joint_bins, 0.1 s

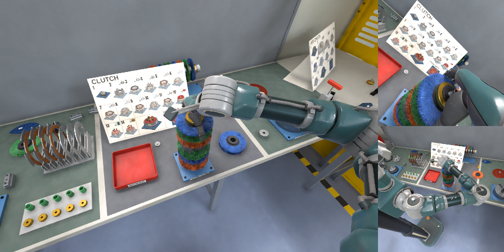R joints 79 44 -80 120 49 -77 59, 520 -47 260, 5 -4 -100, 95 31 3, 96, tips 16 -19 119, 22 116 118, 4 115 120, -12 112 119, -28 109 99. Torso joints 822. Base. Head -3 49. Camera 132 -9 690, 66 -4 -75, -6 -100 0

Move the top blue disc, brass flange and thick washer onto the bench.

132 128 131 128 134 125 126 255 128 128 128 128 128 128 128 128 128 128 128 128 128 128 128 128 128 128 128 128 128
